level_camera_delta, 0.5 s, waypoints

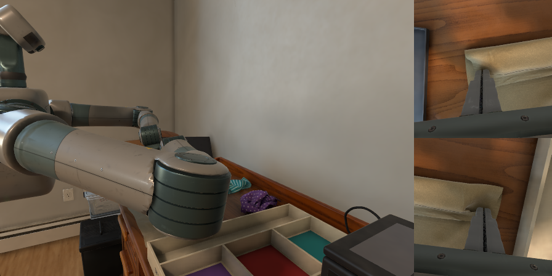R -60 407 676, 10 99 14, 47 8 -88, 2. L -155 405 854, 18 98 1, 46 -7 -88, 2. Base. Camera 423, 0 18 98, 100 -2 0

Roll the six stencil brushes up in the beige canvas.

R510502504500500500502 L509502505
